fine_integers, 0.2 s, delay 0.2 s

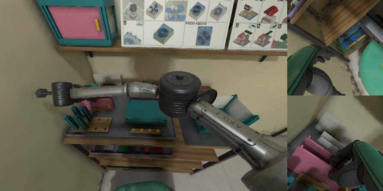R 530 200 908, 20 -3 -98, 97 -13 20, 0, tips 15 38 124, 24 54 125, 6 54 126, -10 40 59, -21 41 54. L 68 249 468, 4 6 -100, -99 10 -3, 96, tips 15 12 123, 21 -106 124, 4 -106 125, -13 -107 122, -28 -104 102. Base. Head -6 36. Camera 148 -9 1284, 71 -9 -70, -11 -99 2
52962,20022,90786,22428,19627,1965,28,1486,3850,12438,2395,5398,12477,599,5356,12599,-952,4043,5881,-2129,4060,5355,6833,24865,46815,-20627,22767,334,9600,1503,1203,12307,2108,-10571,12422,396,-10625,12529,-1255,-10687,12156,-2816,-10439,10221,0,0,0,-1063,6285

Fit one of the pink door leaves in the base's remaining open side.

53015,20062,92091,22425,19653,2000,0,1681,5298,11940,2262,4829,12245,538,4472,12183,-1048,4192,5587,-2130,4160,5155,6842,24865,46820,-20626,22769,336,9600,1501,1196,12309,2112,-10564,12424,394,-10618,12530,-1257,-10692,12154,-2817,-10435,10223,6,16,0,-1062,6283
